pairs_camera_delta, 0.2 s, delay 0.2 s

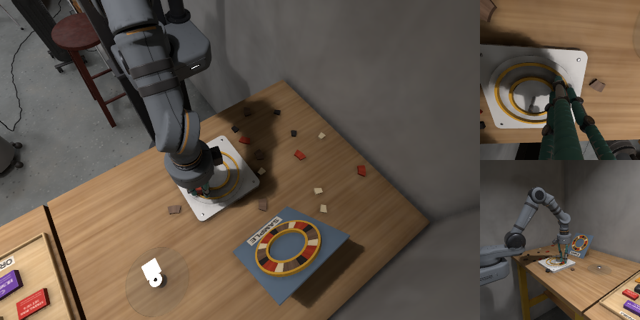R -111 84 679, -1 45 89, -16 88 -45, 26. Base. Camera 681, 2 -46 -89

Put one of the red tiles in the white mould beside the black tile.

position x=+0 y=+0 z=+0 rotation rx=+0.0 ry=+0.1 rz=-0.1 grip=+15 | base forward=+0 left=+0 turn_left=+0.0
